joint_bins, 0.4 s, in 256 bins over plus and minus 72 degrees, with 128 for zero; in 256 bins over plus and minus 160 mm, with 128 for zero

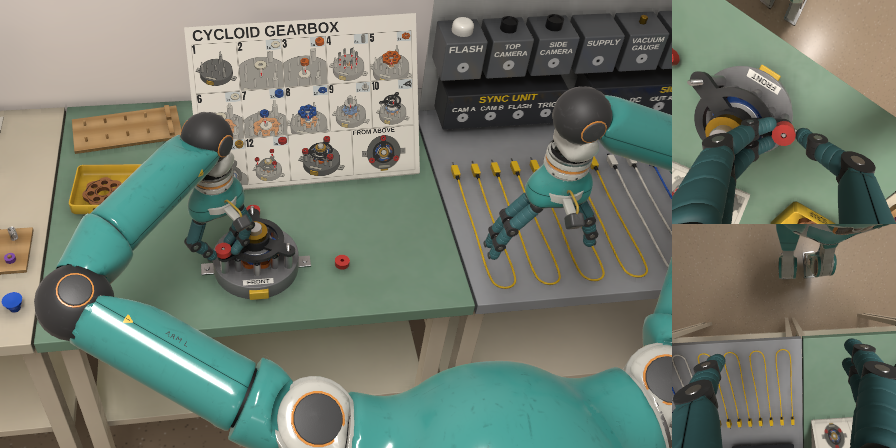R joints 139 66 -47 117 131 -115 7, 346 -136 205, 0 0 -100, 0 100 0, 126, tips 0 -75 146, 12 74 147, -12 74 147. L joints 147 96 -96 106 -68 95 159, 487 330 89, 2 -3 -100, -48 88 -4, 21, tips 0 21 146, 12 -16 147, -12 -17 147. Torso joints 279. Base. Camera -420 301 1081, 68 -12 -72, -13 -99 4

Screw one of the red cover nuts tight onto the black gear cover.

128 128 128 128 128 128 128 255 128 128 128 128 128 128 128 128 128 128 127 128 126 129 129 67 3 128 120 125 128 135 126 128 135 125 128 128 128 128
